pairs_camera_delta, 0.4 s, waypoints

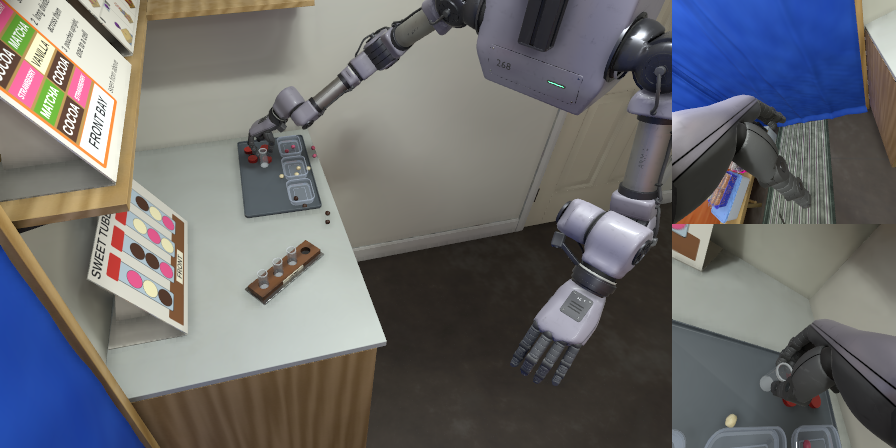R -248 -243 1611, 0 72 70, -99 -11 11, 20, tips 15 28 124, 22 63 126, 5 63 125, -12 43 55, -28 40 51. L 354 210 828, 0 72 70, 72 -48 50, 96, tips 15 12 123, 26 -105 124, 5 -106 125, -16 -106 122, -40 -102 103. Base. Camera 1040, 0 -72 -70

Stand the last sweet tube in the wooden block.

R: position x=+59 y=+84 z=-108 rotation rx=-4.3 ry=-0.6 rz=+0.2 grip=-15 thumb thumb_x=+2 thumb_y=+15 thumb_z=-4 index index_x=-1 index_y=-8 index_z=-2 middle middle_x=+0 middle_y=-6 middle_z=-3 ring ring_x=+0 ring_y=+0 ring_z=+0 little little_x=+0 little_y=+0 little_z=+0 | L: position x=+0 y=+0 z=+0 | base forward=+0 left=+0 turn_left=+0.0
